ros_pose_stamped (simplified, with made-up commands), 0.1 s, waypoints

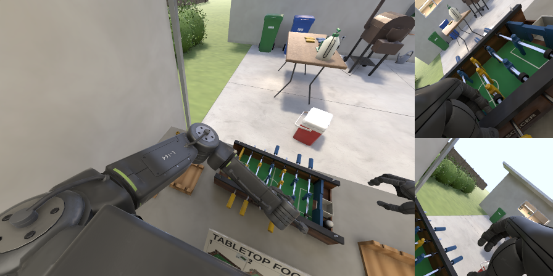R 426 -362 297, 38 14 -91, 86 32 41, 38, tips 12 14 105, 20 64 105, 5 65 105, -8 34 56, -18 33 50. L 385 -147 89, -1 1 -100, -99 14 1, 17, tips 12 -22 105, 20 -51 105, 5 -51 105, -8 -36 47, -18 -35 42. Base. Camera 124 27 682, 62 24 -75, 36 -93 0
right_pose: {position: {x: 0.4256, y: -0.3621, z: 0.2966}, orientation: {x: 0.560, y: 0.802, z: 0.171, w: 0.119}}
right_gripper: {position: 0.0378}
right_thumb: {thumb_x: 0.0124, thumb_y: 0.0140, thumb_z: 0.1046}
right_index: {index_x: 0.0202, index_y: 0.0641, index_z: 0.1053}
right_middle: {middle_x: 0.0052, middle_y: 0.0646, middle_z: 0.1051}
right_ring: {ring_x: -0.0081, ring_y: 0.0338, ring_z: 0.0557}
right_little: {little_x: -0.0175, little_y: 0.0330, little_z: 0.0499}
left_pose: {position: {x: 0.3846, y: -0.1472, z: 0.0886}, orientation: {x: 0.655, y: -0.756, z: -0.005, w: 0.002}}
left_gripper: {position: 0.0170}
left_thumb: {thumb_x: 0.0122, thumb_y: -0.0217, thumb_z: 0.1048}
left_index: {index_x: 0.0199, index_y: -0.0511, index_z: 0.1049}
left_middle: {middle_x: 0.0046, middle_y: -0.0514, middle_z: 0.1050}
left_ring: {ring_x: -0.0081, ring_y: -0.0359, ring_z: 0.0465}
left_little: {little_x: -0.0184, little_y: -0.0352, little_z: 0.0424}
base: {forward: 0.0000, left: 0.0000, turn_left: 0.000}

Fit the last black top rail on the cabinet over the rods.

right_pose: {position: {x: 0.4255, y: -0.3623, z: 0.2967}, orientation: {x: 0.560, y: 0.802, z: 0.170, w: 0.119}}
right_gripper: {position: 0.0374}
right_thumb: {thumb_x: 0.0125, thumb_y: 0.0137, thumb_z: 0.1046}
right_index: {index_x: 0.0202, index_y: 0.0642, index_z: 0.1053}
right_middle: {middle_x: 0.0049, middle_y: 0.0640, middle_z: 0.1050}
right_ring: {ring_x: -0.0081, ring_y: 0.0338, ring_z: 0.0552}
right_little: {little_x: -0.0174, little_y: 0.0330, little_z: 0.0500}
left_pose: {position: {x: 0.3853, y: -0.1491, z: 0.0886}, orientation: {x: 0.655, y: -0.756, z: -0.005, w: 0.002}}
left_gripper: {position: 0.0030}
left_thumb: {thumb_x: 0.0122, thumb_y: -0.0205, thumb_z: 0.1048}
left_index: {index_x: 0.0199, index_y: -0.0520, index_z: 0.1049}
left_middle: {middle_x: 0.0046, middle_y: -0.0524, middle_z: 0.1050}
left_ring: {ring_x: -0.0082, ring_y: -0.0352, ring_z: 0.0472}
left_little: {little_x: -0.0181, little_y: -0.0353, little_z: 0.0424}
base: {forward: 0.0000, left: 0.0004, turn_left: 0.000}
